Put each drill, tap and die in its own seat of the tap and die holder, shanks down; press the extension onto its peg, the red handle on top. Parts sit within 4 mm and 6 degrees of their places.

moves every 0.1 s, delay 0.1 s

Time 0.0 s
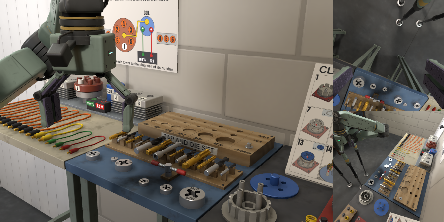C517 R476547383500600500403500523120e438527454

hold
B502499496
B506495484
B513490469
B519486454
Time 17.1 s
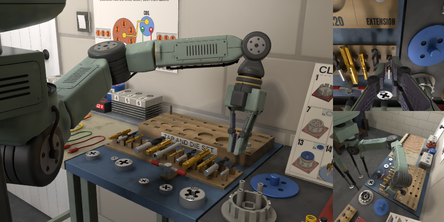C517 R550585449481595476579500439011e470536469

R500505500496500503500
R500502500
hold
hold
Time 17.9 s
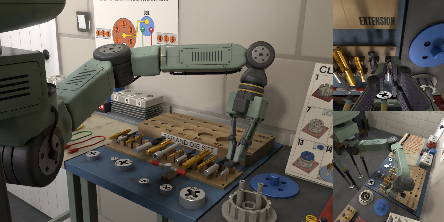C517 R550589448478593471579500439011e473538468

R500508500
R499506500
hold
R500501500
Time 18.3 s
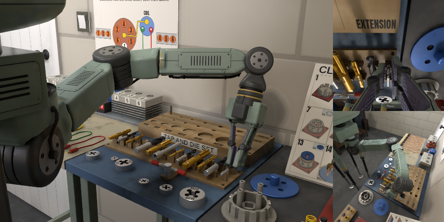C517 R549592448478594472579500439011e472539469

R500500500500500500489
hold
hold
hold
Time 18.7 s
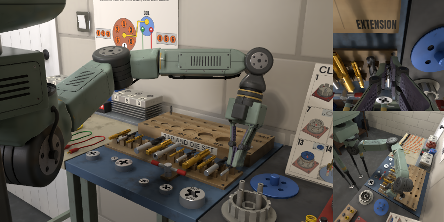C517 R549592448478594472579500439006e472539469

hold
hold
hold
hold
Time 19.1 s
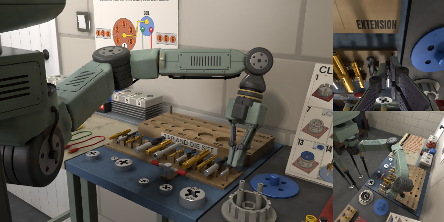C517 R549592448478594472579500439005e472539469

R499494500503500498500
R499487499506500495500
R498478500509500492500
R496474502511500491500
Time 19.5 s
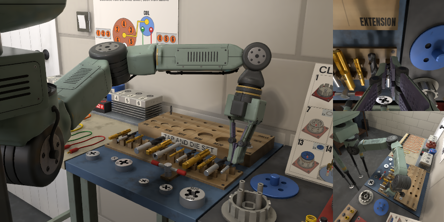C517 R549589448483596478579500439005e470537469

R494472510512500491500
R490474519512500491500
R486480530511500491500
R483487536511500491500
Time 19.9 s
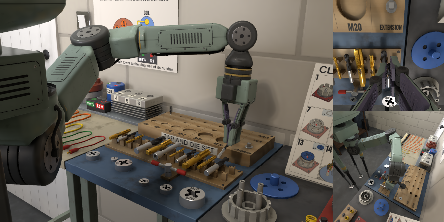C517 R546578454496600495579500439005e461527468

R481492540512500491500e461499503
R481493541512500491500e462511506
R481493543512500491500e462516506
R481494542512500491500
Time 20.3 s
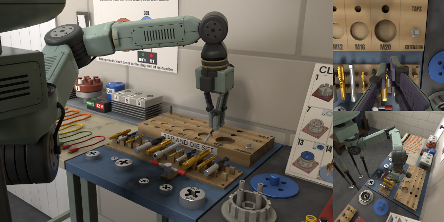C517 R537574473511598513579500439005e441528470

R480493542513500490500
R479492541513500490500
R479493540512500491500
R479495541512500491500
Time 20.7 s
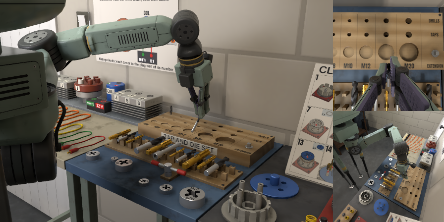C517 R529571488523593529579500439005e429530469

R478496541512500490500
R477496539513500490500
R478496540513499490500
R480496540512499491500
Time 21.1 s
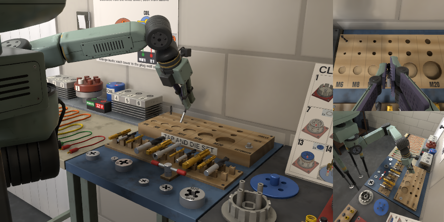C517 R519569507536581547579500439005e409537465

R482497540512500491500
R483498540513500491500
R490500538513500490500
R499502533512500490500
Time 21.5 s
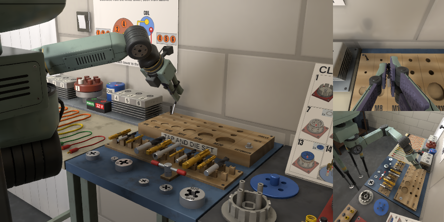C517 R512568523545566559579500439005e400546462

R507503529513500490500
R510503523513500490500
R511507516513500490500
R509510510512500490500
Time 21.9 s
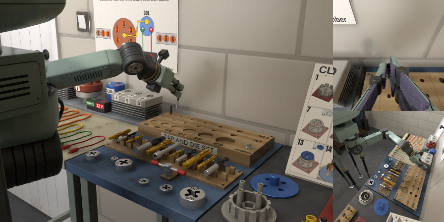C517 R515569533553550569579500439005e399554462

R506513504509500492500
R502513501506500495500
R500511499503500498500
R500508500
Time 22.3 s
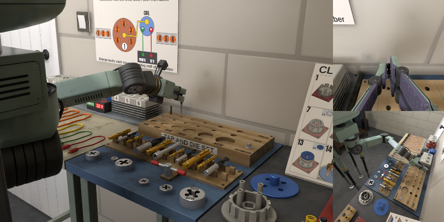C517 R517574534557537574579500439005e398568461

R501504500
R501502500500500500500
hold
R500500500
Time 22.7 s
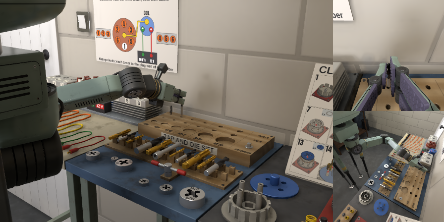C517 R517576534557536574579500439005e398570461

hold
R499501500
R499503501
R500506501
R500508500
R500507499
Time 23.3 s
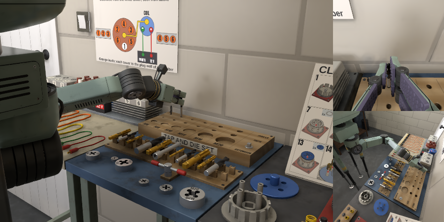C517 R517577534557536574579500439005e398571461

hold
hold
hold
R500505500
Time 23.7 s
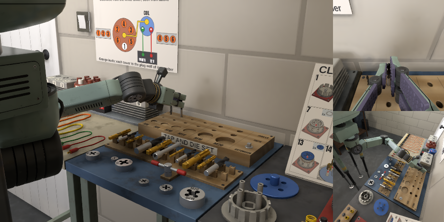C517 R517579534557536574579500439005e398573460

R500511500
R500513500e499508498
R500511500e499507498
R500507500e500504499
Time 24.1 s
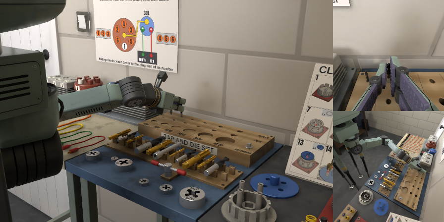C517 R517582534557536574579500439005e398575460

R500504500500500500514e499502499
R500501500500500500512e499499500
hold
hold
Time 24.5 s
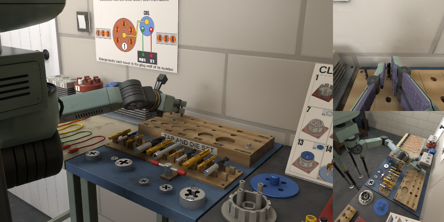C517 R517584534557536574579500439015e397576460

hold
hold
R499500499
R496498495
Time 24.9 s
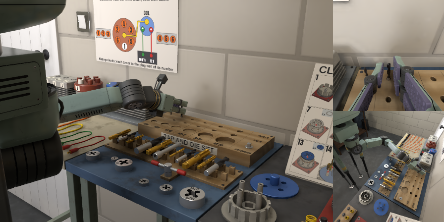C517 R517584534557536574579500439018e397576460

R492496490499500500500
R488495487495500504500
R487495486490500508496
R486495484486500511500
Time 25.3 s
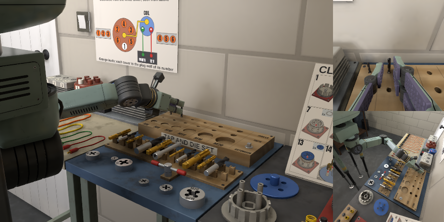C517 R513582530556541572579500439018e395574458

R485496484484500513500e497451501
R484496484483500514500e501453501
R483497485483500513500e505461501
R483499485483500513500e506470501
